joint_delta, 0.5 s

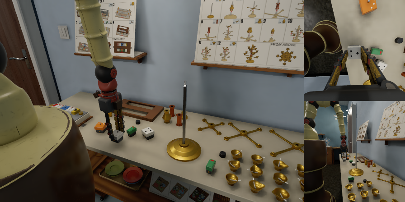R joints 13 17 54 101 0 7 93, 412 -85 79, 1 0 -100, 96 -27 1, 44. Torso joints 342. Base. Camera -246 -476 593, 85 28 -45, 28 -96 -5

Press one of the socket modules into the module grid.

R499488492508500515501491 B500500500
